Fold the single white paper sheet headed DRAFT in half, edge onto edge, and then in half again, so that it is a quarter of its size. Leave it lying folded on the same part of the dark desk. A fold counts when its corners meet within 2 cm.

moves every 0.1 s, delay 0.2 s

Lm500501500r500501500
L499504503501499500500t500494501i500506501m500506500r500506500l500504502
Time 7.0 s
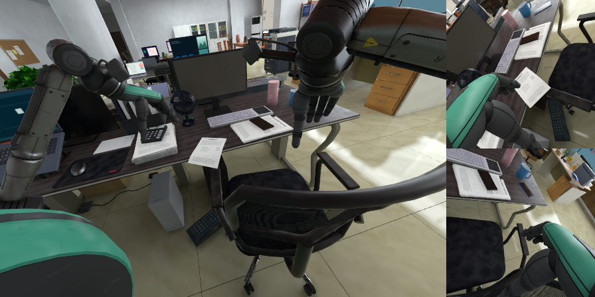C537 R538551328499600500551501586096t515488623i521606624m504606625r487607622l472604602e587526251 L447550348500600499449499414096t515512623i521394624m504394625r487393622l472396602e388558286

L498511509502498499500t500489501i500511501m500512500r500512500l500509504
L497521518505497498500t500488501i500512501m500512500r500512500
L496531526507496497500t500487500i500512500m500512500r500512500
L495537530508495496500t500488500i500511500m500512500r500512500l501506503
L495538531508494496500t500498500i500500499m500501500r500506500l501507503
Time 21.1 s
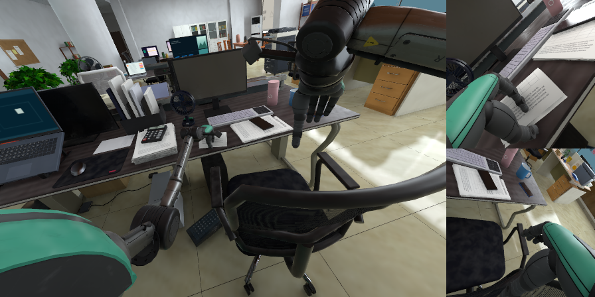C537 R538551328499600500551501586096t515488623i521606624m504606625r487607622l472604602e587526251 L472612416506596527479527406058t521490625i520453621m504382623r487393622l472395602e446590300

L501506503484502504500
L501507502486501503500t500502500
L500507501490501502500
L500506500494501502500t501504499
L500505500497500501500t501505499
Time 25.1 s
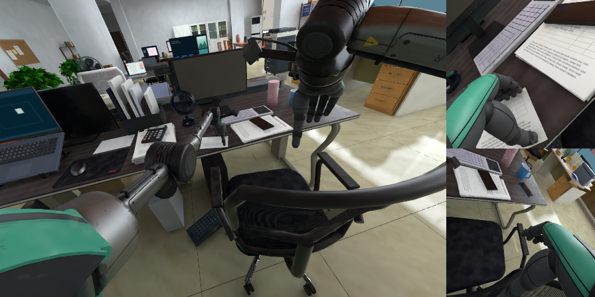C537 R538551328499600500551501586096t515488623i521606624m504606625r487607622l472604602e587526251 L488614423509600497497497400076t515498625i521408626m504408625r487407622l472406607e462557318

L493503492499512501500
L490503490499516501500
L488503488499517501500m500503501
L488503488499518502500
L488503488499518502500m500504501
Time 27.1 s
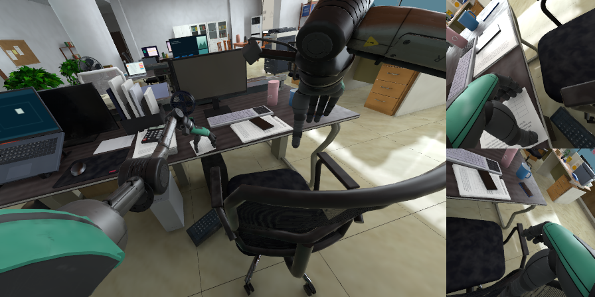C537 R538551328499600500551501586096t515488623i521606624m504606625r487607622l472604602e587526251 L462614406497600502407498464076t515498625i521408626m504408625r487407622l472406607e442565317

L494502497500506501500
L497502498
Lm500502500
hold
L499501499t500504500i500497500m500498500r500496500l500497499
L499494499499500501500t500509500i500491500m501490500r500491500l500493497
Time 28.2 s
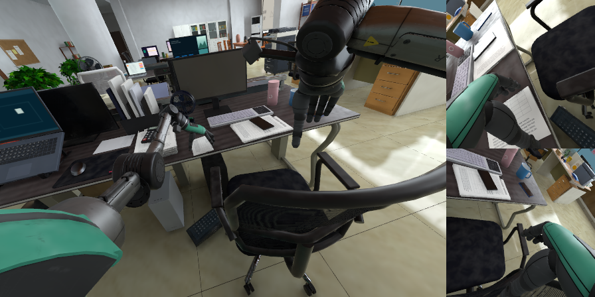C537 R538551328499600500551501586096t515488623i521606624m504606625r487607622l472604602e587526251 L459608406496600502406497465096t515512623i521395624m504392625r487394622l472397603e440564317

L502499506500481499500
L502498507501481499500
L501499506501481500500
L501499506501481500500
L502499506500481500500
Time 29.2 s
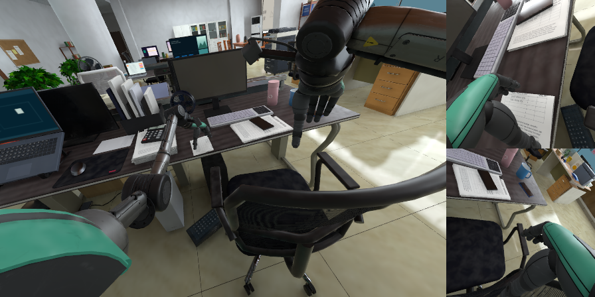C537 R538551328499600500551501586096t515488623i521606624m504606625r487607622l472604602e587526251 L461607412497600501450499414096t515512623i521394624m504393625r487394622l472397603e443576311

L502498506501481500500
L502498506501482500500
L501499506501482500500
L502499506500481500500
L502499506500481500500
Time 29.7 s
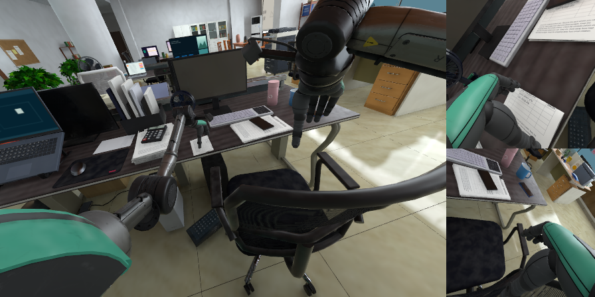C537 R538551328499600500551501586096t515488623i521606624m504606625r487607622l472604602e587526251 L462606416497600501482500402096t515512623i521394624m504393625r487394622l472397603e447577311

L502498506501481500500
L502499506501482499500
L502499506500482499500
L501499505500485500500
L501498503500490500500
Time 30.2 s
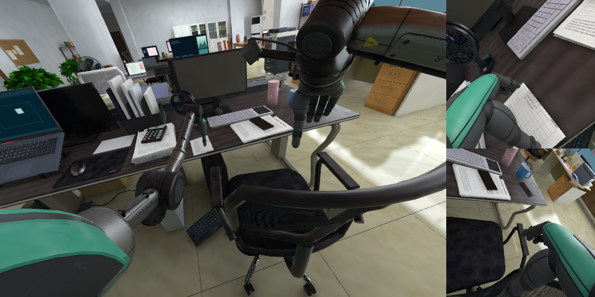C537 R538551328499600500551501586096t515488623i521606624m504606625r487607622l472604602e587526251 L463606419499600500516500401096t515512623i521394624m504393625r487394622l472397603e452574313

L501499501500495500500
hold
hold
hold
hold
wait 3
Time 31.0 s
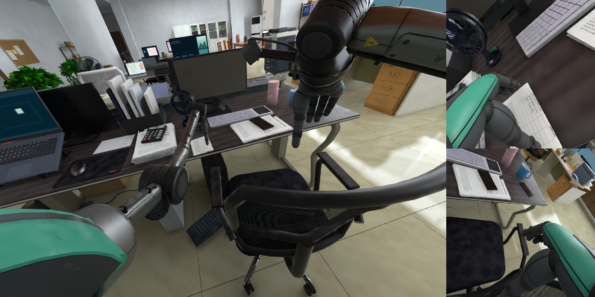C537 R538551328499600500551501586096t515488623i521606624m504606625r487607622l472604602e587526251 L463606420499600500525500403096t515512623i521394624m504393625r487394622l472397603e454572314

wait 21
Li501494497m500493499r500495498
Lt499503499
Lr500496499
hold
hold
hold
hold
hold
hold
L501504500500499500500
L502510501500498500500
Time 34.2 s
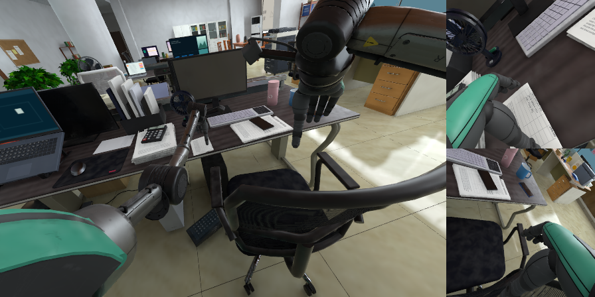C537 R538551328499600500551501586096t515488623i521606624m504606625r487607622l472604602e587526251 L463606420499600500525500403096t514515622i522393624m504387624r487389620l472397603e454572314

L503516501500497500500
L504518501500497500500
L503516501
L501511501501499500500
L500507500
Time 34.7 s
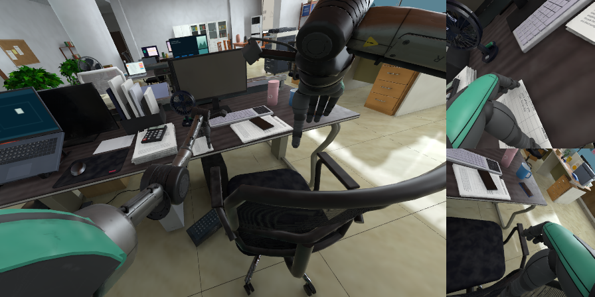C537 R538551328499600500551501586096t515488623i521606624m504606625r487607622l472604602e587526251 L465613420499600500529500404096t514515622i522393624m504387624r487389620l472397603e455572314

L500505499500499500500
hold
hold
hold
Lt501486503i499507502m500513501r500510501l500505502
Lt501480503i499513502m500519501r500516501l500509504
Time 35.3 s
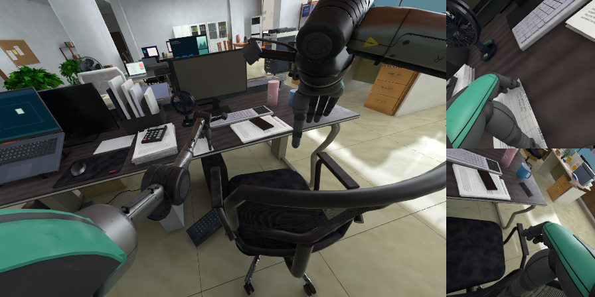C537 R538551328499600500551501586096t515488623i521606624m504606625r487607622l472604602e587526251 L465615421498600501531501405096t514515622i522392623m504386624r487389620l472397603e455572314

Lt501480502i500513501r500514501l500510505
Lt501485501i500510500m500513501r500512500l499510503
Lt501487500i500510499m500512500r500512500l499512501
L499505500t501488500i500512500m500513500r500512500l500512500
Lt500488500i500512500m500512500r500512500l500511500
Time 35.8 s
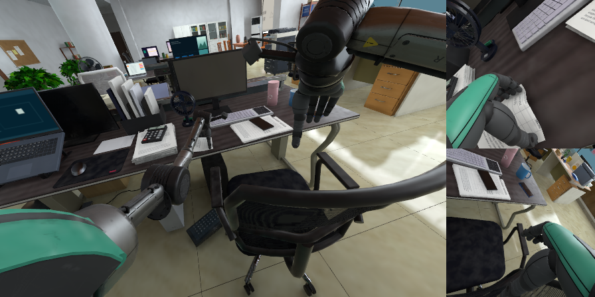C537 R538551328499600500551501586096t515488623i521606624m504606625r487607622l472604602e587527252 L465614421499600501531501405077t515498624i521408625m504405625r487408622l472412609e455572314

Lt500488500i500513500m500512500r500512500l500512500
Lt500488500i500512500m500512500r500512500l500512500
Lt501489500i500512500m500511500r500512500l500512500
Lt501489500i500512500m500511500r500512500l500505500
Lt501489500i500512500m500511500r500512500l500505500
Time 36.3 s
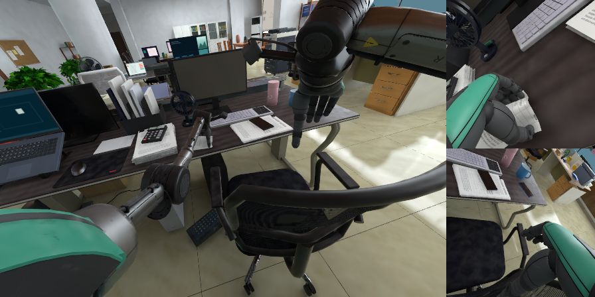C537 R538551328499600500551501586096t515488623i521606624m504606625r487607622l472604602e587526252 L465614421499600501531501405045t514485624i521425625m504424625r487427622l472432609e455571314

Lt500489500i500512500m500511500r500505500
Lt500489500i500506500m500504500r500504500
Lt500489500i500504500m500505500
Lt501497499i500503499m500501500r500506500l500504500
Lt501493498i500507499m500504500r500507500l500506500
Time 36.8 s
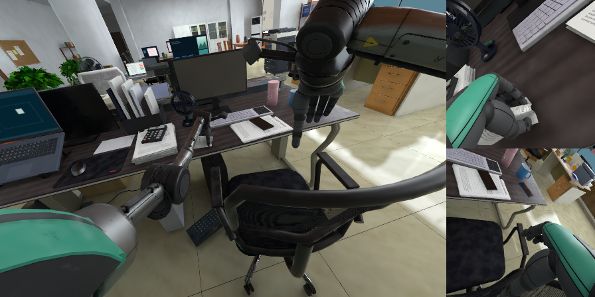C537 R538551328499600500551501586096t515488623i521606624m504606625r487607622l472604602e587526252 L465614421499600501531501405018t514472625i521440626m504438625r487440622l472439609e455572314

Lt502488497i500509498m500505499r500507500l501507500
Lt501488497
L500505499i499506498
Lm500502500r500502500l500502500
L500504499t500497499
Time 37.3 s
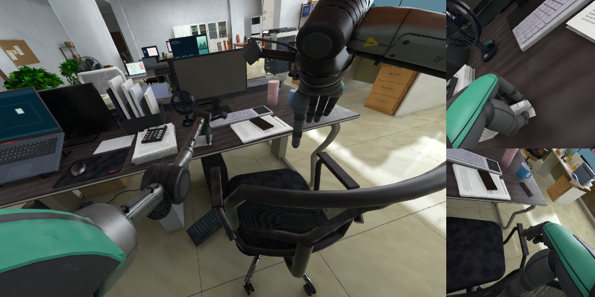C537 R538551328499600500551501586096t515488623i521606624m504606625r487607622l472604602e587526251 L465614421499600501531501405002t516462623i521447625m504444624r487448622l473446609e455572314

Lt500499500i500504499m500501500
L499503498t501500500i500503500r500502499l500501500
Lt500501501i500502500
Lt500501501
L500503499t500501501l500501500
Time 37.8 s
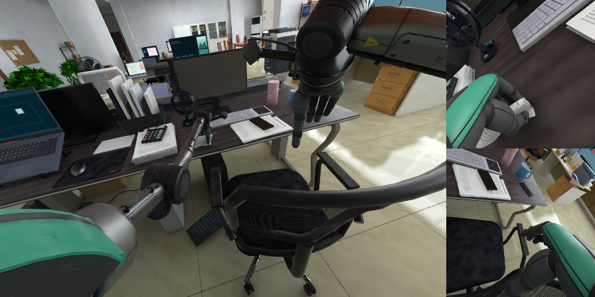C537 R538551328499600500551501586096t515488623i521606624m504606625r487607622l472604602e587526251 L465614421499600501531501405002t515463623i521448625m504445624r487449622l472448609e455572314

Lm500500501r501502500
Ll500501500
Ll500501500
Li500501500
hold
Lr500502500l500501500
L500502499
Lm500501500
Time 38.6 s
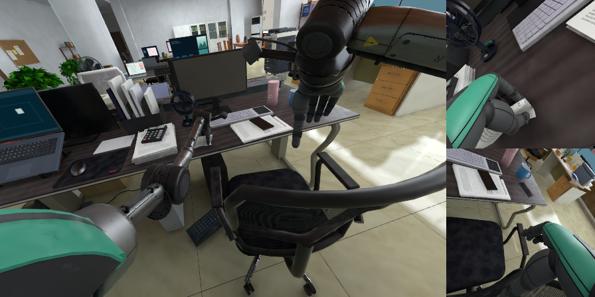C537 R538551328499600500551501586096t515488623i521606624m504606625r487607622l472604602e587526251 L465614421499600501531501405003t515464624i521448625m504445625r488451622l472450610e455572314

hold
L499501499
Li500501500
L500500500
hold
L500499500i500501500
hold
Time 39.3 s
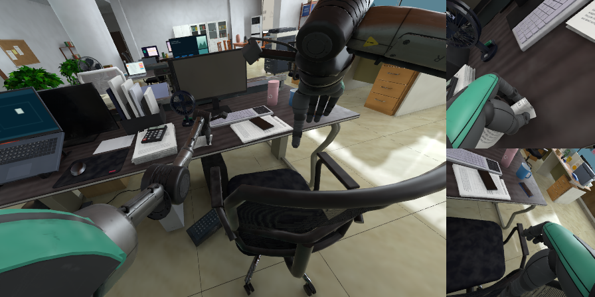C537 R538551328499600500551501586096t515488623i521606624m504606625r487607622l472604602e587526251 L465614421499600500531501405003t515465624i521449626m504446625r488452622l472451610e455571314

hold
L499499500
L499498500i500501500
L500498500
hold
L500499499t500499500i500502499m500501500
L500498499
hold
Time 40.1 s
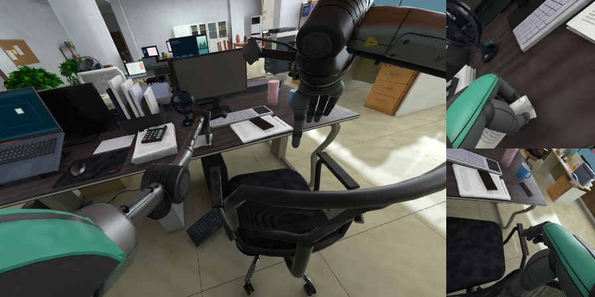C537 R538551328499600500551501586096t515488623i521606624m504606625r487607622l472604602e587526251 L465613421499600500531501405003t515465624i521449626m504446625r488453622l472451610e455571314

L500498500
hold
hold
hold
Lt500502500i500497501m500496501r499497501l499497501
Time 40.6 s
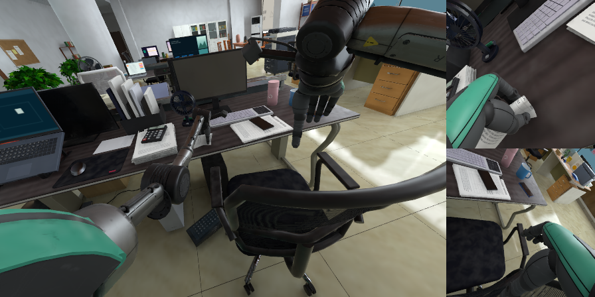C537 R538551328499600500551501586096t515488623i521606624m504606625r487607622l472604602e587526251 L465613421499600500531501405002t515465625i521450625m504447625r488453622l472451610e455571314

Lt499514501i501481503m500482502r498481503l496484503
Lt499528501i500469502m500472502r499463502l497465501
Lt500530500i500462499m500471500r500465499l500464498
Li500475498r502479497
Li500488498m500487498r502491498l502489497
Lt500503499i500497499r501493499l503494498
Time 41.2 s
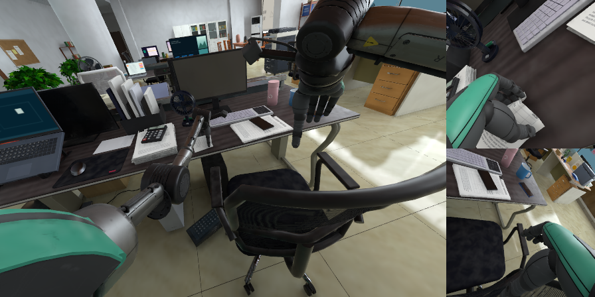C537 R538551328499600500551501586096t515488623i521606624m504606625r487607622l472604602e587526251 L465613421499600500531501405068t515496625i521411627m504415627r487414623l470412610e455571314

Lr500494499
L500499500t500499500m500503500r500501499l502501500
L500498500t500494501i500502500m500506500r500506499l500505501
Lt500496501r500506500
L500498499t500498500i500501500r500504500l499501500
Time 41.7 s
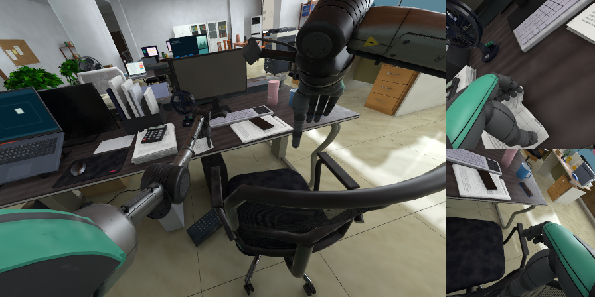C537 R538551328499600500551501586096t515488623i521606624m504606625r487607622l472604602e587526251 L465612421499600500531501405072t515497625i521408626m504411626r488411621l473412609e455571314

L500497499l499499499
L500497500t500502500l499498499
L500496500t500501500m500501500r500502500l499498498
L500494500
L500493500t500503499i500498500m500494500r500492500l499490497
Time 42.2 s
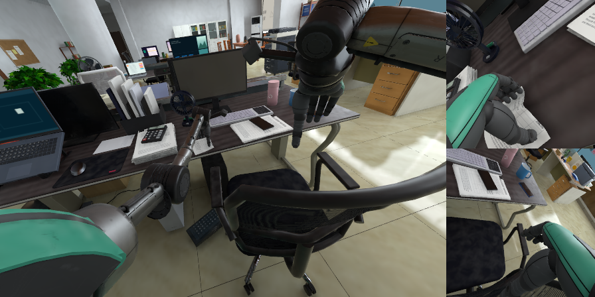C537 R538551328499600500551501586096t515488623i521606624m504606625r487607622l472604602e587526251 L465611421499600500531501405069t515496625i521409626m504414625r488416621l473416611e455571314

L500492500m500493500l500492498
L500494499
Ll500498499
L500499500l501500500
hold
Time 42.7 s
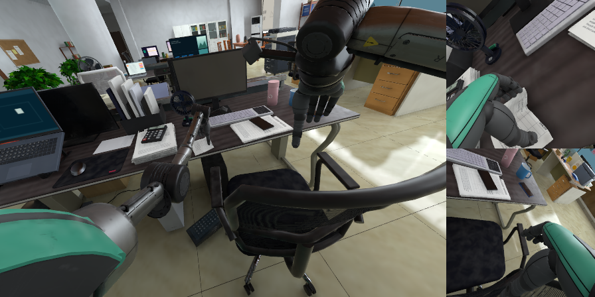C537 R538551328499600500551501586096t515488623i521606624m504606625r487607622l472604602e587526251 L465608420499600500531501405076t515499624i521407626m504408625r488408621l472408608e455571314

hold
hold
Ll499500500
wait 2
L497500499500497499500t500493501i500504500m500505500r500506500l500509501
L494500499501493498500t500487501i500510500m500511500r500512500
L493499499501491498500t500488500i500511500m500512500r500512500l500507501
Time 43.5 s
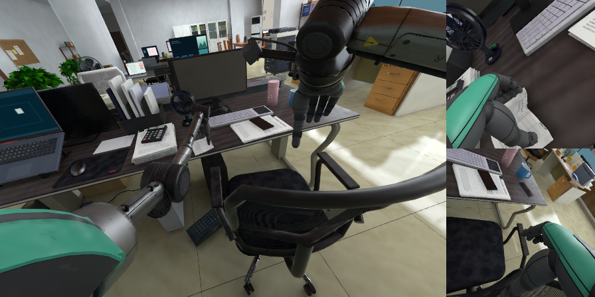C537 R538551328499600500551501586096t515488623i521606624m504606625r487607622l472604602e587526251 L465608420499600500532500405074t515498624i521408626m504409626r488409621l472411608e455571314

L494500499501491498500t500491500i500510500m500511500r500506500l500505500
Lt500499500i500504500m500505500r500505500l500504500
L499501500500498500500t500498500i500505500m500503500
L500501500t500501500i500501500
L500503500t500496499i500503499m500502499
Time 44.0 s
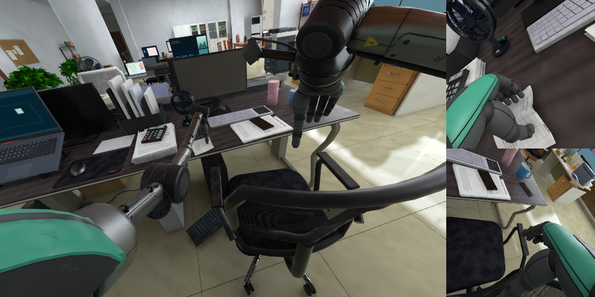C537 R538551328499600500551501586096t515488623i521606624m504606625r487607622l472604602e587526251 L462608420502600502543501410049t515486625i521421626m504422626r488422621l472421609e455571314

L500504500t500498500i500501500m500501500
L500505500t500497500i500502500m500501500r500504500l500504500
L500505499t500494499i500505500m500503500r500507500l500507500
L500505499t500493499l500507500
L500504500t500496499r500505500l500505500
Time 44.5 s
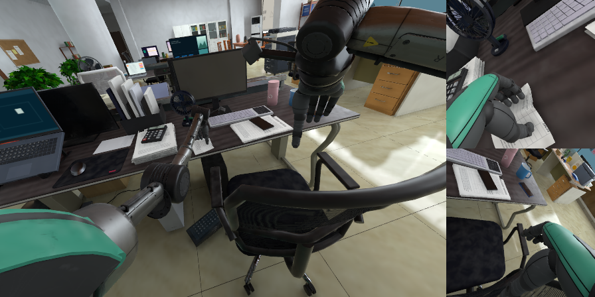C537 R538551328499600500551501586096t515488623i521606624m504606625r487607622l472604602e587526251 L462611420501600501543501410042t515482624i521425625m504425625r488427622l472425609e455571314

L500503500i500502500m500503500r500504500l500504500
L500502500
Lt500501501
L500500500r500501500l500501500
Lm500501500r500502500l500502500
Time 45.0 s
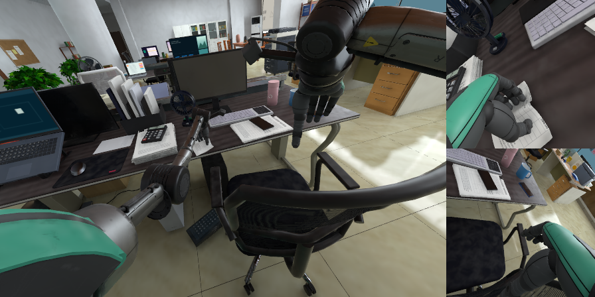C537 R538551328499600500551501586096t515488623i521606624m504606625r487607622l472604602e587526251 L462612420501600501543501410034t515478624i521429625m504429625r488433621l472431609e455571314

Lt500499500i500501500
Lm500502500r500502500l500502500
Lt500497500i500502500
L500500499t500493499i500504500m500503500
Lt501489498i500506499m500504499r500501500l500501500
Lt501489498i500507499m500504499r500502500l500502500
Lt501492498m500504499r500503500l500503500
L500499500t500495499i500504499m500503500r500503500l500503500
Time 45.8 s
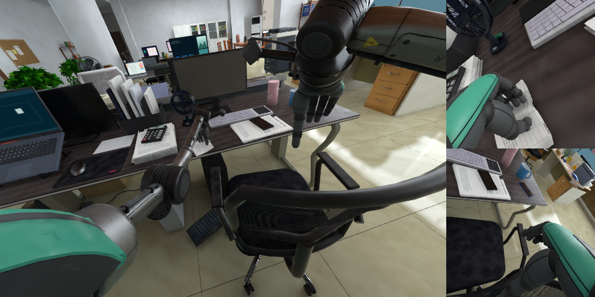C537 R538551328499600500551501586096t515488623i521606624m504606625r487607622l472604602e587526251 L462613420501600501543501410021t516470623i521435625m504433625r488436621l472434609e455572314

L500498500t500497499i500503499m500503500r500503500l500503500
L500497500t500497500
L500496500i500502500m500502500r500502500l501502500
L499495500t500498500i500502500m500502500r500502500
L499495500t500498500i500502500m500502500r500502500l500502500
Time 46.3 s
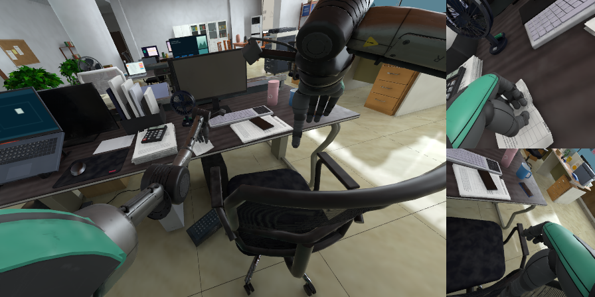C537 R538551328499600500551501586096t515488623i521606624m504606625r487607622l472604602e587526251 L463612420501600501543501410009t516463622i521440624m504438624r488440621l472438609e455571314

L500495500t500498500i500502500m500503500r500502500l500502500
L500495500t500498500i500502500r500502500l500503500
L500496499t500498499i500502500m500502500r500502500
L500496499t500497499i500503500m500502500r500503500l500502500
L500497500l500502500
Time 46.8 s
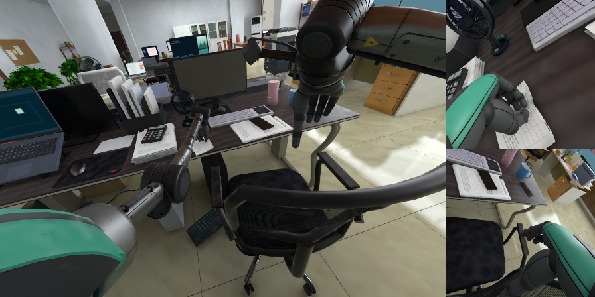C537 R538551328499600500551501586096t515488623i521606624m504606625r487607622l472604602e587526251 L462610420501600501543501410003t517460622i521443624m504441624r488443621l473441609e455571314

L500497500m500502500
L500498500t499498500i500502500r500501500l500502500
L500498500m500502500r500501500
Lt500498500r500502500
Lt500497499i500503499m500502499l500502500
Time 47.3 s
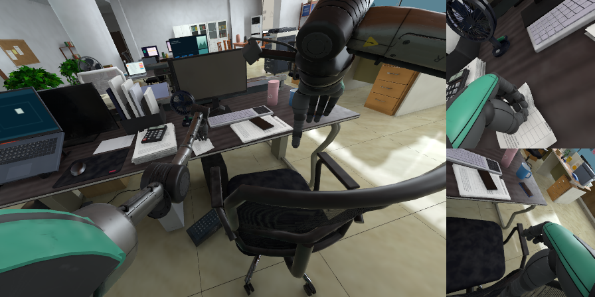C537 R538551328499600500551501586096t515488623i521606624m504606625r487607622l472604602e587526251 L462608420501600501543501410000t516458621i521446624m504444624r488446622l472444609e455571314

Lr500502500
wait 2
L500499501500499500500t500508502i500493501m500491502r499491502l498492502
L500499502500498501500t499527504i501480503m500479503r499476502l497479503
L501499503500498501500t499538503i500467502m500467502r500467501l499468500
L501499503500498502500t499532501m500476500r501475499l501472497
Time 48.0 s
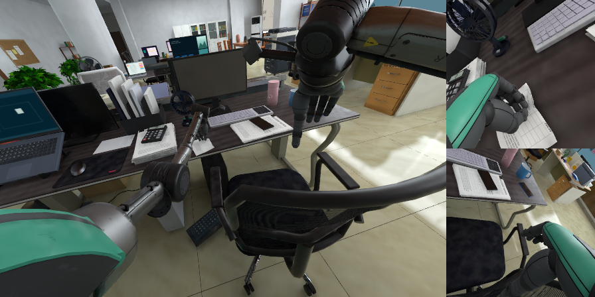C537 R538551328499600500551501586096t515488623i521606624m504606625r487607622l472604602e587526251 L462608421501600501544501410013t516466624i522438626m504437626r487438623l470437612e456569315

L501499503500498502500t500518499i499482498m500484499l502485497
L501499503500498501500m500493499r500491498l503493498
Ll502497499
Ll501497499
hold
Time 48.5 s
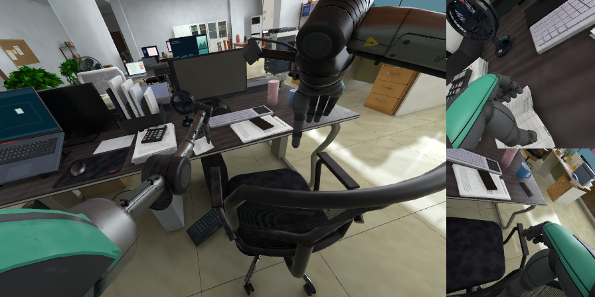C537 R538551328499600500551501586096t515488623i521606624m504606625r487607622l472604602e587526251 L463608423499600501547502412073t515497624i521409625m504409625r488410622l472408608e457565316

hold
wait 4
L500501500
L500502500
L500504500
L500505500
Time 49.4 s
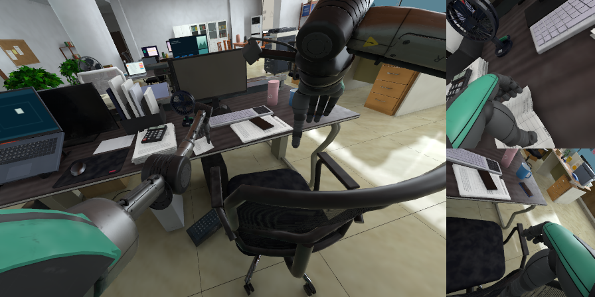C537 R538551328499600500551501586096t515488623i521606624m504606625r487607622l472604602e587526251 L463609423499600501547502412074t515498624i521409625m504409625r488408621l472407608e457566316

L500506499
L500506500
L500507500
L500506500
L500506499
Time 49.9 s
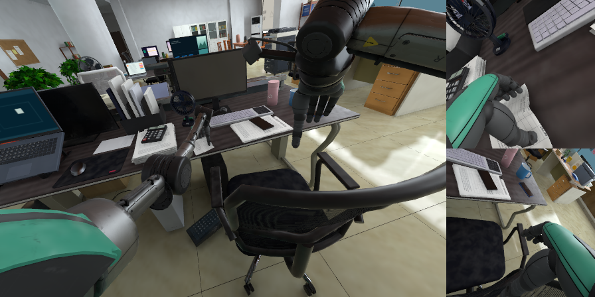C537 R538551328499600500551501586096t515488623i521606624m504606625r487607622l472604602e587526251 L463612423499600501547502412074t515498624i521409625m504409625r488408621l472407608e457566316

L500505499
L500504500
L500503500
hold
hold
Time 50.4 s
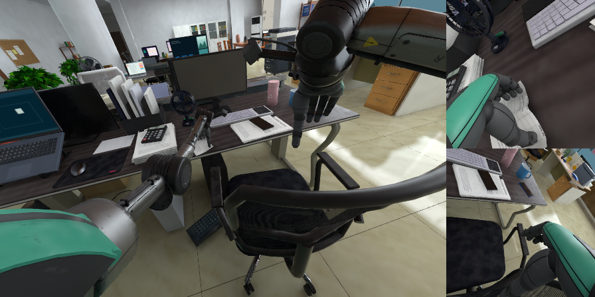C537 R538551328499600500551501586096t515488623i521606624m504606625r487607622l472604602e587526251 L463614423499600501547502412074t515498624i521409625m504409625r488408621l472407608e457566316

Lt500494500i500506500m500505500r500505500l500505501
hold
L500501500i500506500m500505500r500505500l500504501
Lt501494500i500503500m500505500r500504500l500503500
Lt501494500i500503500m500501500r500506500l500505500
Lt501490500i500505500m500502500r500506500l500505500
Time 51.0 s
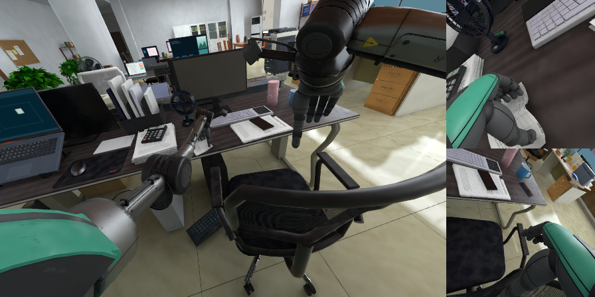C537 R538551328499600500551501586096t515488623i521606624m504606625r487607622l472604602e587526251 L463614423499600501547502412064t514494624i521416625m504414625r488414621l473413609e457566316

Lt501487500i500507500m500504500r500505500l500504500
Li500506500r500504500l500503500
Lt500494500i500505500m500504500r500505500l500504500
Li500504500m500504500r500506500l500506500
Lt500499500r500505500
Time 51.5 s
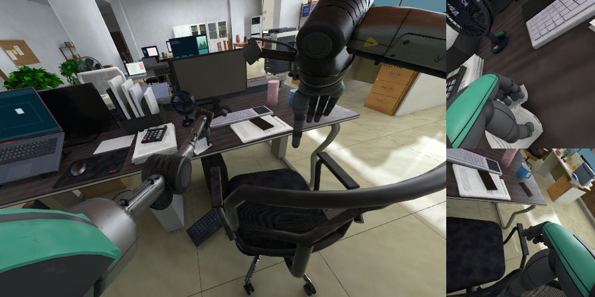C537 R538551328499600500551501586096t515488623i521606624m504606625r487607622l472604602e587526251 L463614423499600501547502412046t515482624i521423625m504419625r488422621l473420609e457566316

Lm500503500r500504500l500504500
Lr500503500l500503500
Li500501500m500502500
Ll500502500
Lr500501500
hold
L500500499t500496500i500503500m500502500r500501500
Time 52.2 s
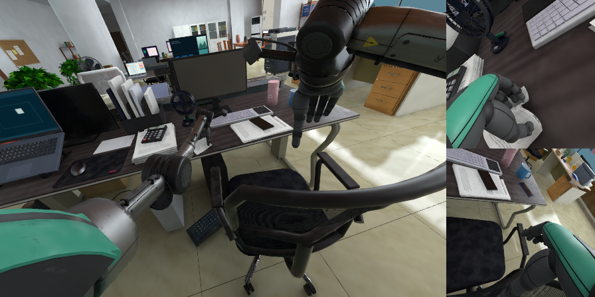C537 R538551328499600500551501586096t515488623i521606624m504606625r487607622l472604602e587526251 L463614423499600501547502412043t515482624i521426625m504423625r488429621l472428609e457566316

L500497499t500491499i500505500m500504500
L500495500t500489498i500506499m500504499r500501500l500501500
L500493500t500490498i500506499m500505499r500503500l500503500
L500493500t500493498i500505499m500504499r500504500l500504500
L500494500t500495500i500504500m500504500
L500495500t500496500i500503500m500503500r500503500l500503500
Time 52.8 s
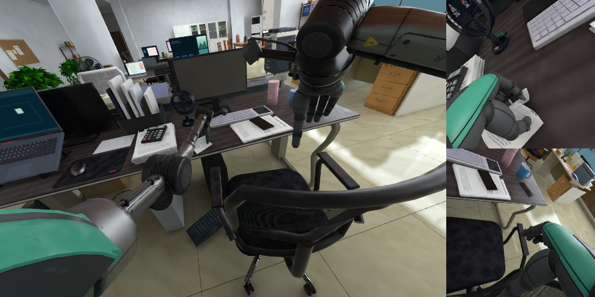C537 R538551328499600500551501586096t515488623i521606624m504606625r487607622l472604602e587526251 L463612422499600501547502412025t516471623i521433624m504428624r488432621l472430609e457566316

L499495500i500503500m500503500
L499496500t500496499i500504499m500503500r500503500l500504500
L500496500t500496499m500503500r500503500
L500497499i500503500m500503500r500503500l500503500
L500497499r500503500
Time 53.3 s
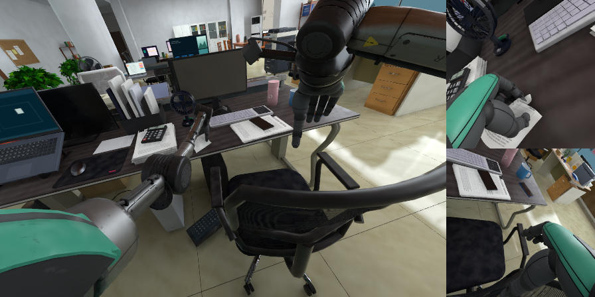C537 R538551328499600500551501586096t515488623i521606624m504606625r487607622l472604602e587526251 L463610423499600501547502412014t516465622i521439624m504433624r488436621l472435609e457566316

L500498500t500498500i500502500m500502500l500502500
L500497500t500497500i500502500m500502500r500502500l500502500
Li500502500m500502500r500502500l500502500
Li500502500m500502500r500502500l500502500
Lt500498500i500503500m500502500r500503500l500502500
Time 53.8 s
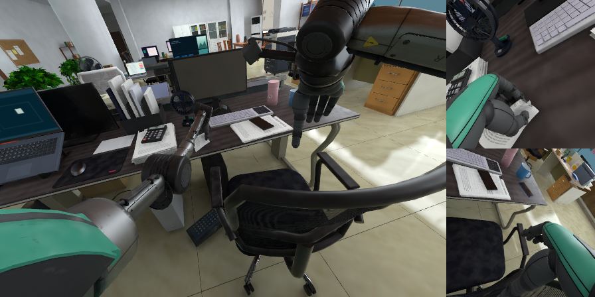C537 R538551328499600500551501586096t515488623i521606624m504606625r487607622l472604602e587526251 L463608423499600501547502412008t516462622i521442624m504437624r488440621l472438609e457566316

Lt500497500m500502500l500502500
Li500503499m500502500r500502500l501502500
Lt500497499i500503499m500502500r500502500l501503500
Lt500497499i500503499m500502500r500503500
Lm500502500l500502500
Lt500497499
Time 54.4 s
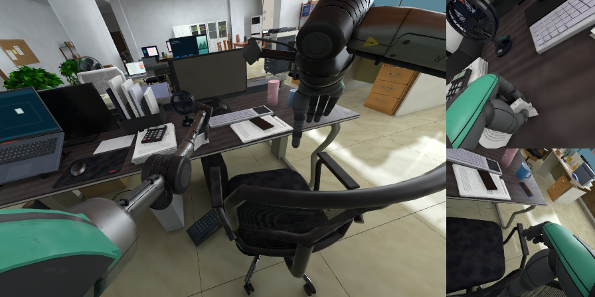C537 R538551328499600500551501586096t515488623i521606624m504606625r487607622l472604602e587526251 L463608423499600501547502412002t516459622i521445624m504440624r488444622l473442609e457566316

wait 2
L500499500t500505501i500495501m500494501r499493501l499494501
Lt499520503i500482502m500485501r499484501l499483502
L500498500t499529503i500479502m500481501r500474500l500478501
Lt499525501i500479500m500485500r501480499l500483500
L500498500m500488500r501487499l501488498
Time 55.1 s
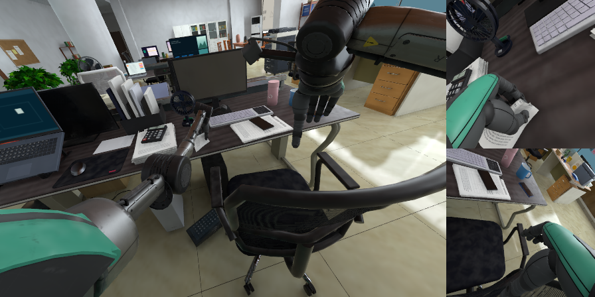C537 R538551328499600500551501586096t515488623i521606624m504606625r487607622l472604602e587526251 L463608423499600501547502412023t515470624i521434626m504432625r487434623l471432611e457565316

Ll501492498
L500498499i500497500
Li500499500r500499500
L500498500l500499500
L500498500
